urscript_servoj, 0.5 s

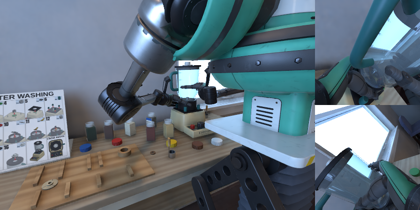R joints 50 39 -88 116 -39 -101 -173, 505 -122 237, 97 26 0, 26 -97 1, 96, tips 15 -20 120, 21 108 123, 5 108 124, -12 106 122, -28 105 101. L joints 44 22 -59 76 103 -25 14, 525 -105 142, -23 -90 -38, -97 25 0, 96, tips 14 10 123, 20 -104 124, 4 -103 126, -13 -101 122, -28 -105 101. Torso joints 335. Base. Camera -214 372 343, 90 -36 -24, -38 -92 -3
servoj([0.8781, 0.6872, -1.5380, 2.0209, -0.6804, -1.7552, -3.0108]) # right
rq_move(0) # right
set_thumb([0.015, -0.020, 0.120]) # right
set_index([0.021, 0.108, 0.123]) # right
set_middle([0.005, 0.108, 0.124]) # right
set_ring([-0.012, 0.106, 0.122]) # right
set_little([-0.028, 0.105, 0.101]) # right
servoj([0.7609, 0.3889, -1.0366, 1.3284, 1.7992, -0.4350, 0.2520]) # left
rq_move(0) # left
set_thumb([0.014, 0.010, 0.123]) # left
set_index([0.020, -0.104, 0.124]) # left
set_middle([0.004, -0.103, 0.126]) # left
set_ring([-0.013, -0.101, 0.122]) # left
set_little([-0.028, -0.105, 0.101]) # left
set_torso([0.335])
set_base([0.000, 0.000, 0.0000])

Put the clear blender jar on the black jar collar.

servoj([0.9261, 0.5718, -1.5705, 1.9393, -0.6299, -1.9296, -3.0118]) # right
set_thumb([0.013, 0.014, 0.125]) # right
set_index([0.021, 0.069, 0.129]) # right
set_middle([0.005, 0.098, 0.125]) # right
set_ring([-0.011, 0.093, 0.124]) # right
servoj([0.7637, 0.3899, -1.0424, 1.3323, 1.7923, -0.4297, 0.2621]) # left
rq_move(34) # left
set_thumb([0.016, -0.040, 0.123]) # left
set_index([0.020, -0.076, 0.128]) # left
set_middle([0.004, -0.086, 0.126]) # left
set_ring([-0.012, -0.092, 0.123]) # left
set_little([-0.028, -0.104, 0.102]) # left
